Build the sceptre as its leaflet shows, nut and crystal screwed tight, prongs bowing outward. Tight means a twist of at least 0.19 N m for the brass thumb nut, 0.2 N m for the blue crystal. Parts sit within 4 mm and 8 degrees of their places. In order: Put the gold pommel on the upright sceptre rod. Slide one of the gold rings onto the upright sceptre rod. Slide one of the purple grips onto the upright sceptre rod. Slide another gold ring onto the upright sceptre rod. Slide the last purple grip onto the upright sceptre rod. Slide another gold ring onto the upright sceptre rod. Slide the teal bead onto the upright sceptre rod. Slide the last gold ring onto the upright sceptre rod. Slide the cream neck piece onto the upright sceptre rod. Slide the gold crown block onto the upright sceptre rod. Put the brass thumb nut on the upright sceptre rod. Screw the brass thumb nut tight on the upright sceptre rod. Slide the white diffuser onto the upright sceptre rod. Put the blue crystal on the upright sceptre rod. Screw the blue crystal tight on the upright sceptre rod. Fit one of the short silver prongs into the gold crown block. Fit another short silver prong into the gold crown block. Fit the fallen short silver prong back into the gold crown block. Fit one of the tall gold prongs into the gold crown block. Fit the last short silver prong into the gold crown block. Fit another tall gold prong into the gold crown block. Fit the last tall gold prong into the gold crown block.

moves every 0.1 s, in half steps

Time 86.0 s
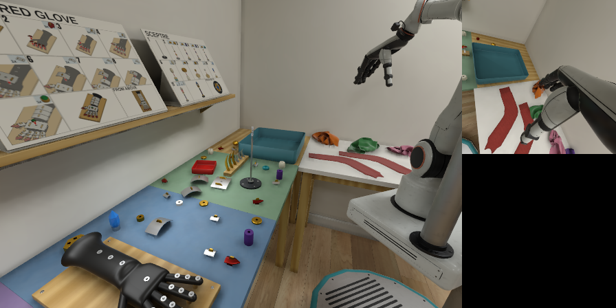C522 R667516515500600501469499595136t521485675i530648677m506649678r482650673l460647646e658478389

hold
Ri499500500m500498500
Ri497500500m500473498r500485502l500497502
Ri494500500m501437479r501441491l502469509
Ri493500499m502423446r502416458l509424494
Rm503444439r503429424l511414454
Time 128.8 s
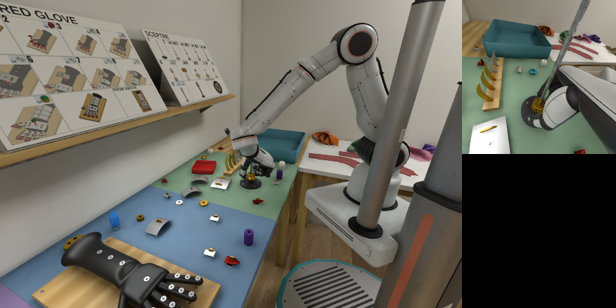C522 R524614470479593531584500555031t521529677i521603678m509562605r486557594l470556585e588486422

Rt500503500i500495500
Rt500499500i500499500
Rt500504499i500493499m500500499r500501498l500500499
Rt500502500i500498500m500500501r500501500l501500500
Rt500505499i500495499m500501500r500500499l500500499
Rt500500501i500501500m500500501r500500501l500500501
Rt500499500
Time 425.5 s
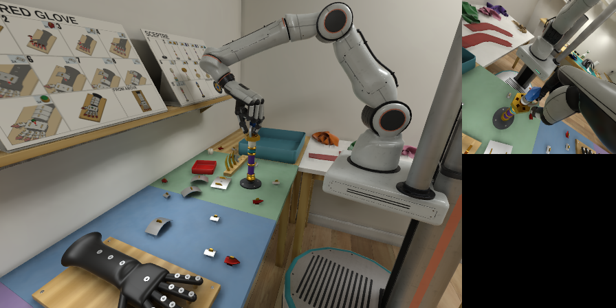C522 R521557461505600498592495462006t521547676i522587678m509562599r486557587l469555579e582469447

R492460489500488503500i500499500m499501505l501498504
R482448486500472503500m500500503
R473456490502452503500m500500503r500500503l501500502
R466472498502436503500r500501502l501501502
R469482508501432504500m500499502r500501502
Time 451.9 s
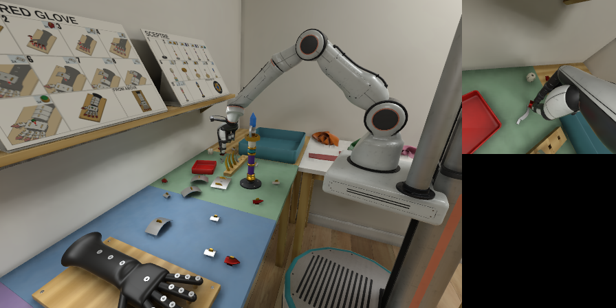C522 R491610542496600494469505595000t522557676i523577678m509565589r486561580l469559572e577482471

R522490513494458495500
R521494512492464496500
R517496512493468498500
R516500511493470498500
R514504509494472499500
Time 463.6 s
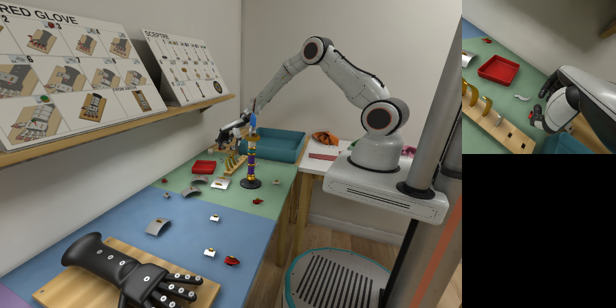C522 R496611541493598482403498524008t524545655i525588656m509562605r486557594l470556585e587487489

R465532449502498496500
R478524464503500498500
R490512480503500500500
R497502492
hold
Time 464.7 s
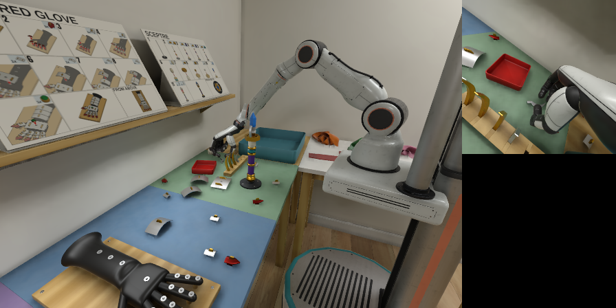C522 R490618533496599483403500523008t524545655i525588656m509562605r486557594l470556585e582489486

R500510500
R502510499
R502508499
R502508499
R502510499
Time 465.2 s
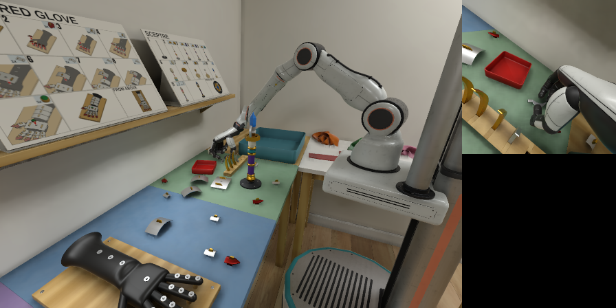C522 R490621533496598483403500523008t524545655i525588656m509562605r486557594l470556585e581491487

R502510499
R503508500
R503508500
R502508499
R502508499
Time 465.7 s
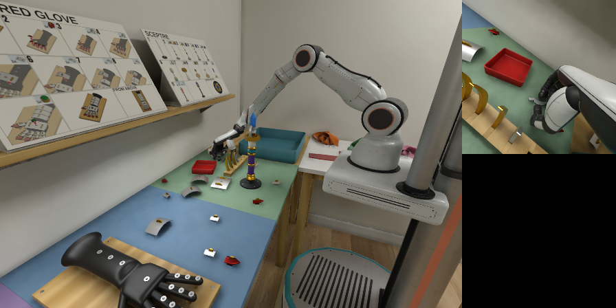C522 R490624533496598483403500523008t524545655i525588656m509562605r486557594l470556585e581493488

R502504499
R502498499
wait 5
Rt500504500i501496500
Ri501495500
Rt500504500
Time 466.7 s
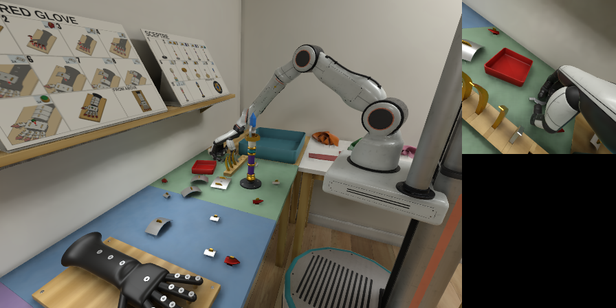C522 R490625533496599483403500523004t525548654i526585657m509562605r486557594l470556585e581493488

Rt500503500i500495500
Ri500495500
Rt500503500i500495500
Rt500503500i501495500
R503500500t500499500i500499500
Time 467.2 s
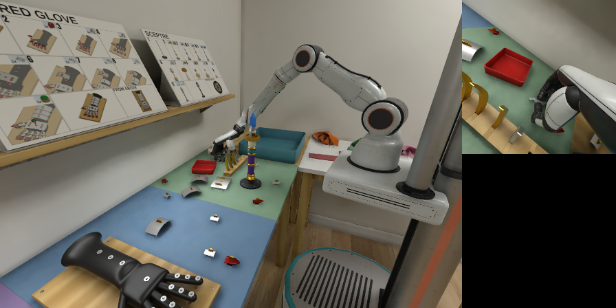C522 R490624533496599483403500523000t525551655i526580657m509562605r486557594l470556585e581493488

Rt500501499i500498498m500500498r500500498l500500498
R502502499t500502498i500497497m500500495r500500496l500500496
Rt500504498i500496498r500500496
Rt500504499m500500495r500500496l501501496
Rm500500496r500500496l501501496
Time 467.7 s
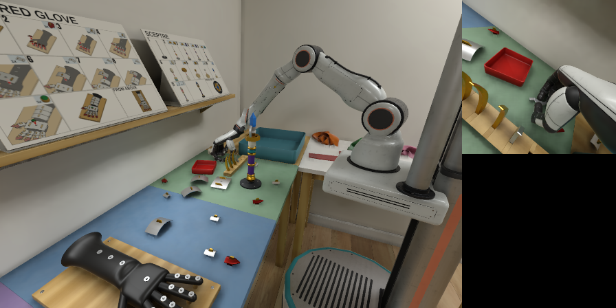C522 R490625533496599483403500523000t525551654i526579656m509562600r486557590l470556580e581493488

Rm500500496r500500496
Rm500500496r500501496l500501497
Rm500500496r499501496l500501497
hold
Rm500501497r499501498l500501498
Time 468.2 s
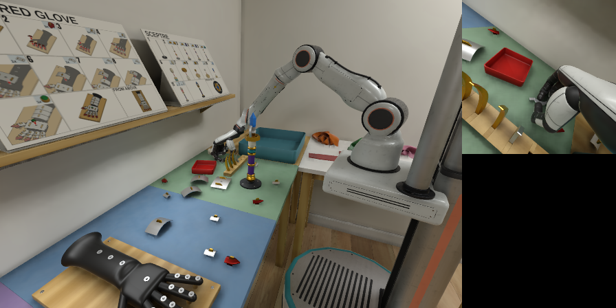C522 R490625533496599483403500523000t524551654i526579656m509562593r486558583l470558575e581493488

hold
R502496499r500502498
R502490499
R500484500
R502480499
R502482499
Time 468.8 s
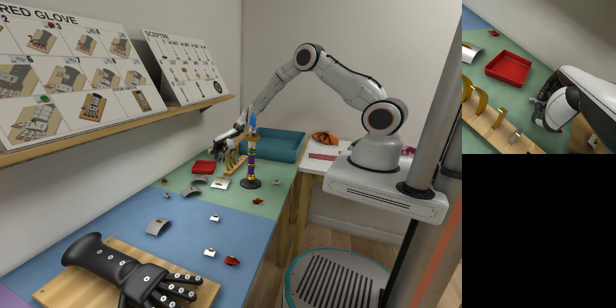C522 R490622533496599483403500523000t524552654i526579657m509563592r486559582l469558574e581491487

hold
hold
hold
R511470502498504501500
R522444503496508501500
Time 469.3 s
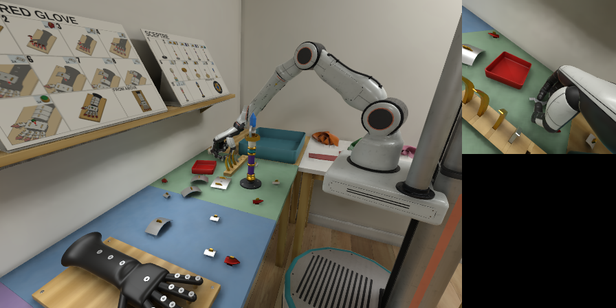C522 R491619533495598483403500524000t524552654i526579657m509563592r486559582l469558574e583489486

R538430507494516499500
R552432509492524499500
R558432511490528500500
R563434511490528500500
R563436508492530499500
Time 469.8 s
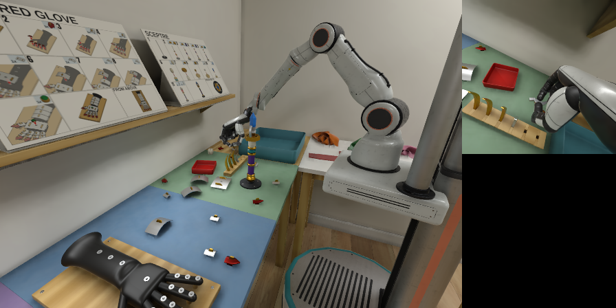C522 R504601536490597478410501545000t524552654i526579657m509563592r486559582l469558574e595474480

R563434508492532499500
R560432507492532499500
R559432509492532499500
R556430511494532499500
R553426511494534499500
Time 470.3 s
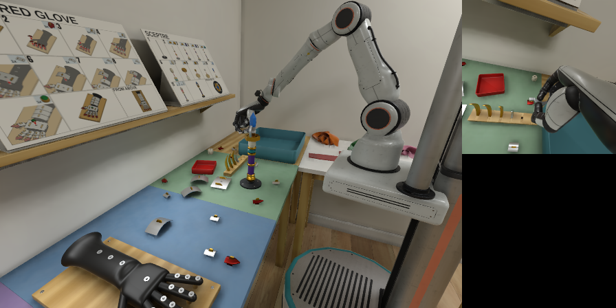C522 R519583538481595476429503570000t524552654i526579657m509563592r486559582l469558574e609461468

R546424511496536498500
R540424513498536497500
R530426513498534497500
R522428513499532496500
R514432515501532494500
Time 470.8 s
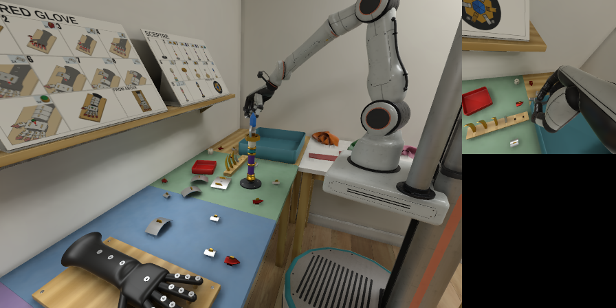C522 R528563542473594481456506589000t524552654i526579657m509563592r486559582l469558574e620454454

R508434514501532494500
R502432516502534496500
R498430517504534495500
R493426520502538493500
R482420523504544492500
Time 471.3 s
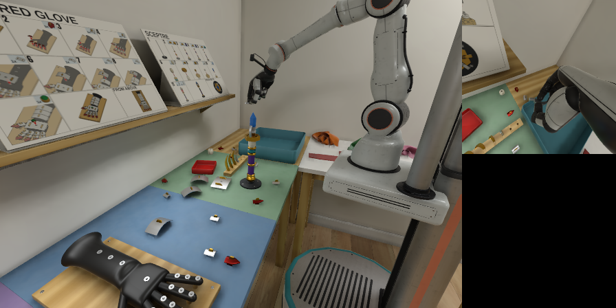C522 R528544547471595491488506599000t524552654i526579657m509563592r486559582l469558574e622453448

R466424525504548489500
R450434527506548488500
R435452526505544486500
R425472523503536488500
R430492517501528492500
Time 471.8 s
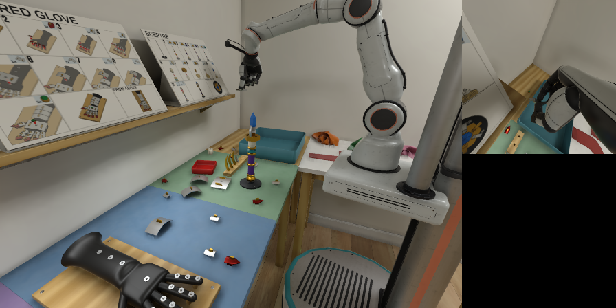C522 R515529554479598504529502596000t524552654i526579657m509563592r486559582l469558574e605458456

R450508510501520494500
R475512506502510496500
R491506502
R500500500500500500500
hold
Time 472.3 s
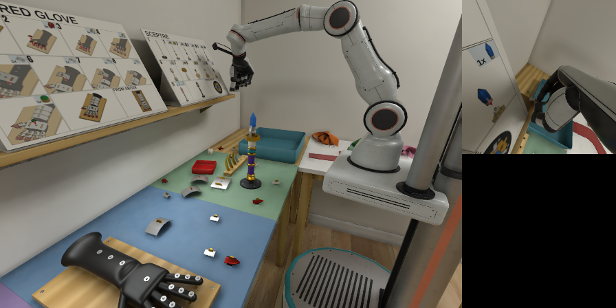C522 R508531556483598507538500592000t524552654i526579657m509563592r486559582l469558574e596464461

hold
R502500499
R500502497
R499504496
R499506496
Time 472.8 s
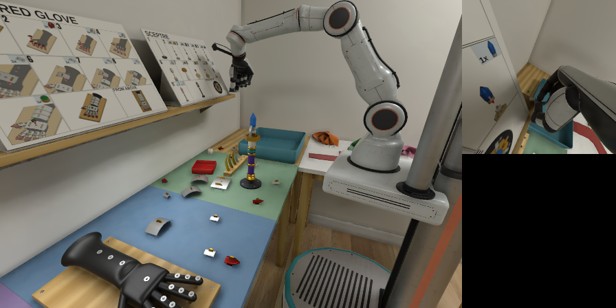C522 R507532556483598506538500592000t524552654i526579657m509563592r486559582l469558574e596464461

R498506497
R498506497
R500506497
R500506497
R502506499
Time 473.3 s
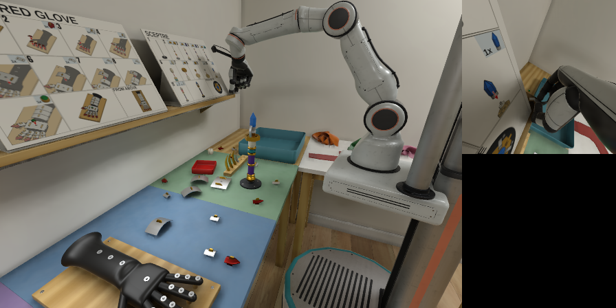C522 R507534555483598506538500592000t524552654i526579657m509563592r486559582l469558574e595464461

R502508499
R502508499
R502498499
hold
hold
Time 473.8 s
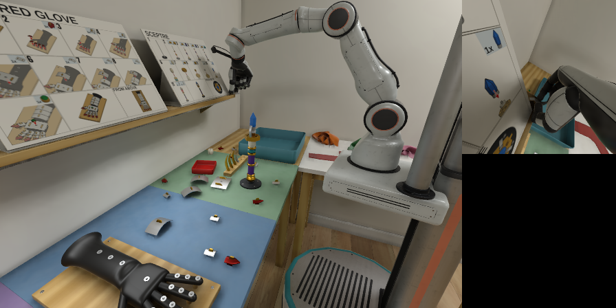C522 R506535555483598506538500592000t524552654i526579656m509563592r486559582l469558574e595465461

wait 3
Rt501503499r500501500
Rt500501500i500499500r500501500
Rt500499500i500501500r500499500
Rt500498500i500502500r500499500
Rt500498500i500502500
Rt500497500i500503500
Rt500494500i499507500m500500502r500500502l500499502
Rt500489501i498512500m500499507r500498504
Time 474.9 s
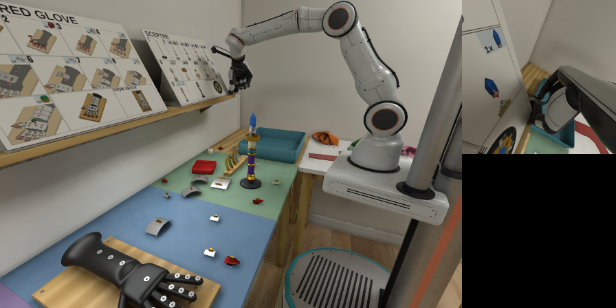C522 R506535555483598506538500592006t524546654i525585656m509563593r486559583l469558575e595465461

Rt500491501m500500509r500498508l501496505
Rt500493501m500500508l501497505
Rt500496501i500501500m500500506r500500506l501497504
Rt499497501m500499504r500500503l501500503
Rm500500503r500500503
Rl500501502
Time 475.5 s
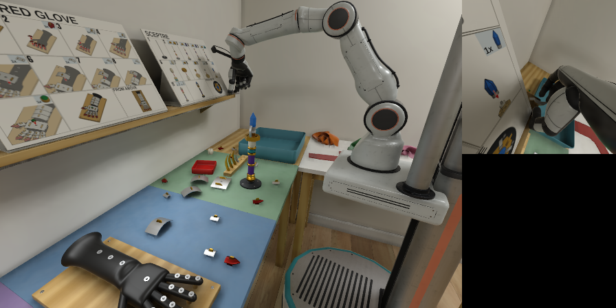C522 R506535555483598506538501592018t524538655i524593657m509562605r486557593l470555582e595465461

Rl500500502
Rt500499500l500500502
R503498498l500501502
R503488498
R502476499t499500500
R503470500t500503500
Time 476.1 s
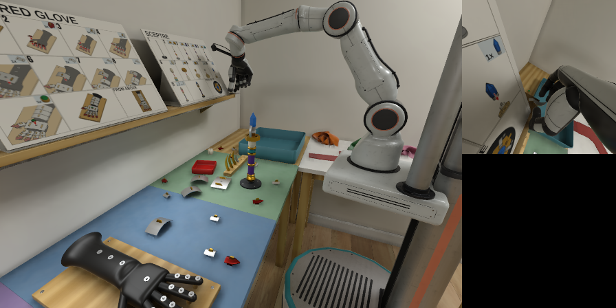C522 R506532555483598506538500592018t524538655i524593657m509562605r486557593l470556585e595464461

R503470500
R503470500
R503474500
R503482500
hold
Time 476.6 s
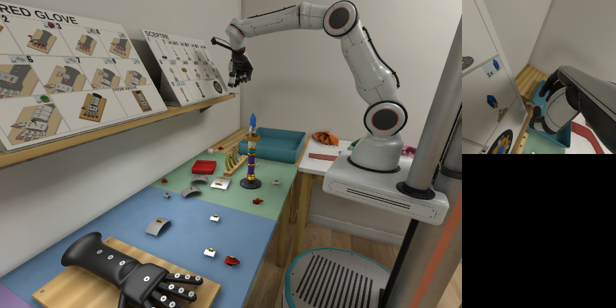C522 R507526555483598506538500592016t524541655i524593657m509562605r486557593l470556585e595464461

hold
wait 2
Rt500497505i498505508
R502498499t500482518i497522519
Rt501462522i496542520
Rt499455515i499542511
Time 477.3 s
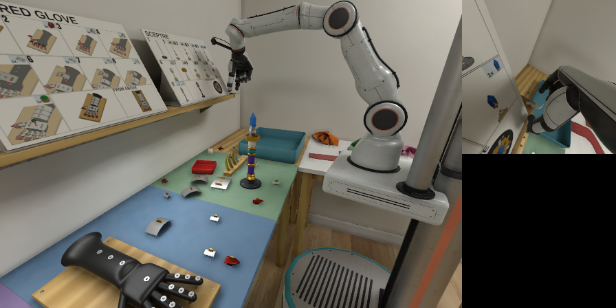C522 R507526555483598506538500592060t525513676i520627679m509562605r486557593l470556585e595464461

Rt499464504i501531500
Rt497482498
Rt498491498
hold
hold
R512480503490506503500t500507501i500498501
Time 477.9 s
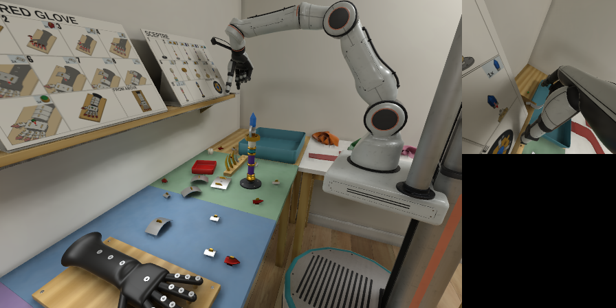C522 R507526555483598506538500592100t522484675i522648676m509562605r486557593l470556585e595464461

R523466508479512506500t500513502i500492502
R538474517465518513500t500515501i500489502
R547498520454524519500t500512500i500489501
R552508519450528523500t500510500i500489500
R551512515449530525500t500511500i500490500
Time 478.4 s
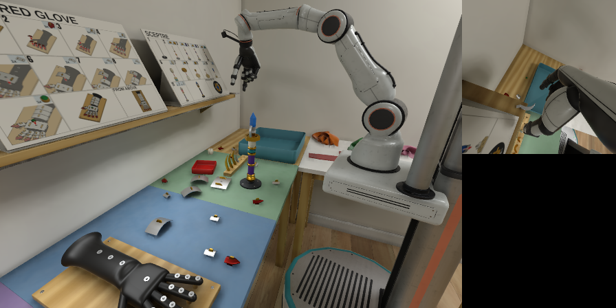C522 R515522557469593479552535578073t522503677i522633678m509562605r486557593l470556585e596469471

R550516513451532531500t500513500i500490500
R546520511455532533500t500511500i500490500
R543520508456530535500t500510500i500490500
R537522503460530537500t500509500i500490500
R530524500465532541500t500509500i500490500
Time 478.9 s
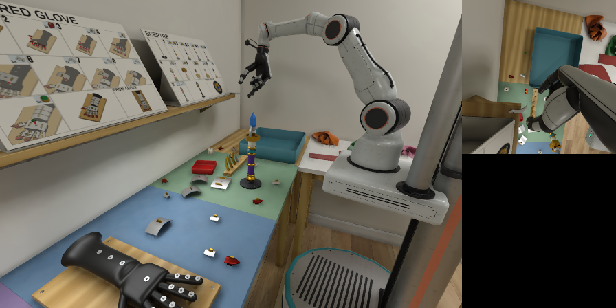C522 R524526559434563459551577538048t522520677i522617678m509562605r486557593l470556585e606469480

R524524495467534542500t500509500i500489500
R520524493471534544500t500509500i500488500
R510524490473534545500t500509500i500487500
R503524488478532544500t500510500i500487500
R496522488483528538500t500510500i500486500
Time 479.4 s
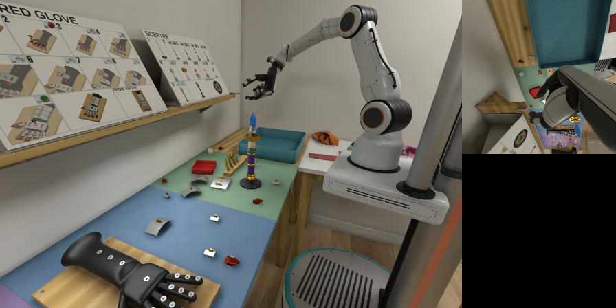C522 R525530558406519472519598503025t522534677i522598679m509562605r486557593l470556585e618463476

R486516488489522526500t500511500i500491500
R480510490495514514500t499510500i500493500
R484504492t500503499i501493499l500500499
R496500495498502501500t501510497i502486496m500500497r499501497l501500497
Rt500502499i500497499m499500500r499500501l501500500
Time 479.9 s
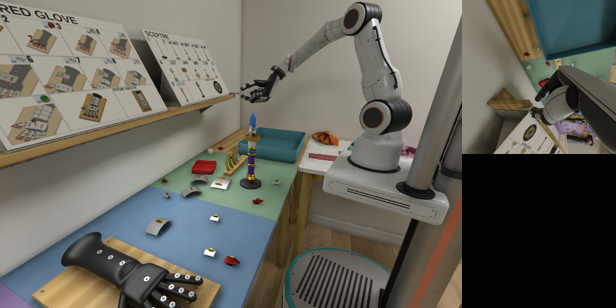C522 R521532557402505482506600496004t522546676i523582677m509562604r486557593l470556584e619461474

Rt500500501i499504501r500500501
Rr500500502l500500502
hold
R500498497
Rm500499500
R500498497
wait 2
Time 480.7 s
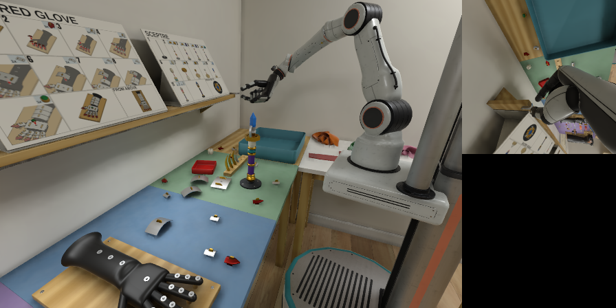C522 R521532557402505482506600496006t522546677i522585678m508562606r486557594l470556585e619461474

R498498497
R495500496
R492500496
R490498497
R490498497
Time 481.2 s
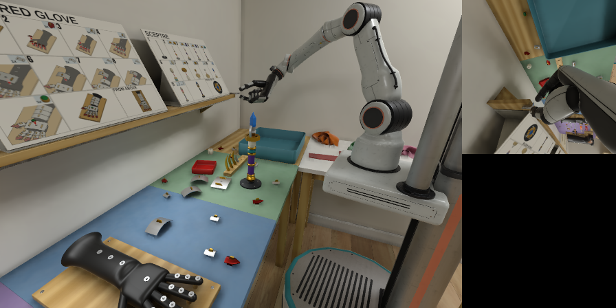C522 R519532556402505482506600496006t522546677i522585678m508562606r486557594l470556585e618462474

R492498496
R492498496502500499500
R492498496
R492498496
R492500496
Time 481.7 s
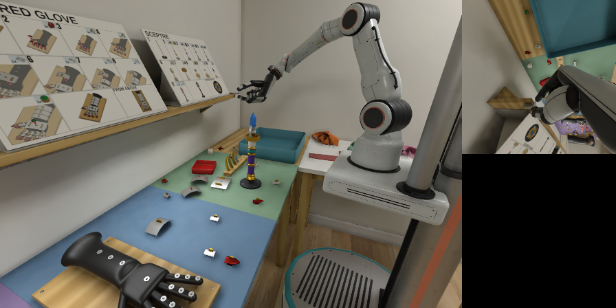C522 R516533556402505482506600497006t522546677i522585678m508562606r486557594l470556585e617462474

R489500496
R489500496
R492498496
R492498496
R495498496
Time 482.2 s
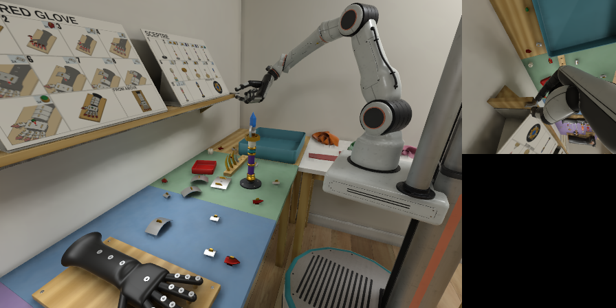C522 R513533555402505482506600497006t522546677i522585678m508562606r486557594l470556585e616462474

hold
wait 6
Rt500506500i501495500
hold
Rt499506500i500494500
Rt499506500i500494500
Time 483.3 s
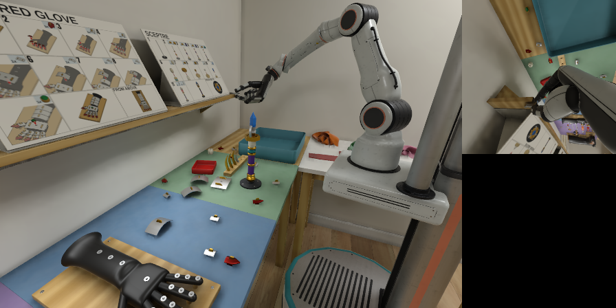C522 R513533555402506482506600497000t522551677i523582679m508562605r486557594l470556585e616462474

Rt500505500i501494500
Rt501504498i501495498
Rt502513495i503486495m500500497r500501497l501500497
Rt503522491i504478490m501500495r500500496l501500496
Rt502518494i503482493r500500496
